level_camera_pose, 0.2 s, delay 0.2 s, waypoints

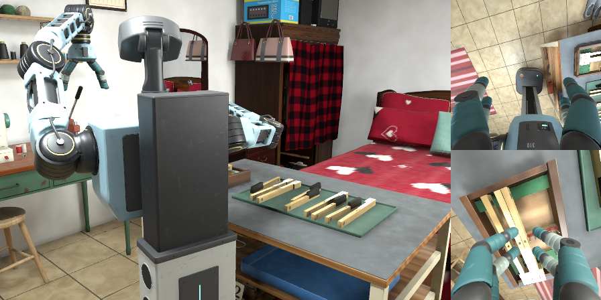R -31 404 1609, 0 100 0, 45 0 -89, 21, tips 19 -19 131, 19 18 131, -19 18 131, -19 -18 131. L -463 91 1314, 0 100 0, 83 0 56, 112, tips 19 66 131, 19 -66 131, -19 -66 131, -19 66 131. Base. Camera 520, 0 23 97, 100 0 0
R492601652500600500545500411021t500500500i500500500m500500500r500500500 L384523578500600500583500556112t500500500i500500500m500500500r500500500 B500500500

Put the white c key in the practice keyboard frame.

R504601653500600500527500404021t500501500 B500500501
